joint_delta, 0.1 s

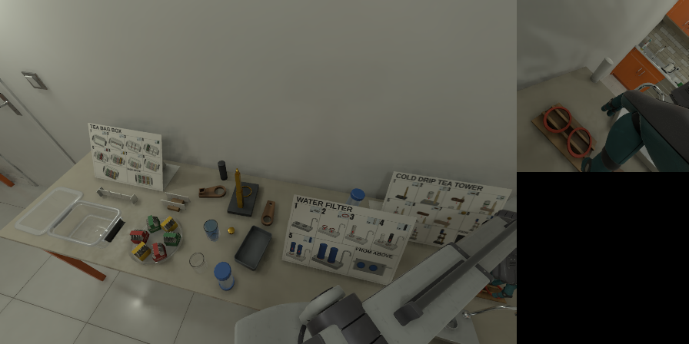R joints 66 79 246 -32 -99 122, 230 -653 101, 0 0 -100, -99 12 0, 85, tips 15 -2 122, 24 97 121, 6 98 122, -8 31 78, -18 32 70. Torso joints 715. Base. Head -2 48. Camera 32 166 914, 67 -2 -74, -4 -100 0

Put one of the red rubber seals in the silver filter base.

R504495510512487527501t500500500i500500501m500500501r500500499l501500500 B500500500
